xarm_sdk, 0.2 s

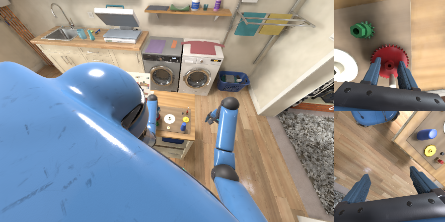R 525 92 238, 0 0 -100, 0 100 0, 94. L 361 518 33, 0 0 -100, -34 94 0, 41. Base. Camera 78 53 886, 38 42 -83, 74 -67 0
right.set_servo_cartesian([524.6, 91.6, 238.1, 179.8, 0.2, -180.0])
right.set_gripper_position(850)
left.set_servo_cartesian([360.8, 518.4, 33.5, -179.8, 0.0, -159.9])
left.set_gripper_position(374)
base.move(0.0, 0.0, 0.0)

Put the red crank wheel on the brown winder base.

right.set_servo_cartesian([524.8, 91.9, 238.0, 179.8, 0.2, -180.0])
left.set_servo_cartesian([360.9, 518.5, 33.5, -179.8, 0.1, -159.9])
left.set_gripper_position(152)
